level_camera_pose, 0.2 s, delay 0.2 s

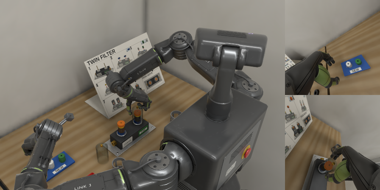R -16 906 1033, 0 100 0, 88 0 48, 56, tips 15 11 124, 23 82 125, 7 83 126, -10 40 66, -22 39 59. L -366 892 761, 0 100 0, 84 0 -55, 47, tips 15 -16 124, 24 -78 125, 6 -77 125, -10 -40 66, -22 -39 60. Base. Camera 1862, 0 62 78, 100 -1 0
R496726508500600500588500548056t500500500i500500500m500500500r500500500l500500500 L408723440500600500584500445047t500500500i500500500m500500500r500500500l500500500 B500500500

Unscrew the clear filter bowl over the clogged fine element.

R496726508500600500593500464056 L409723441500600500584500445047r500500501l501500500
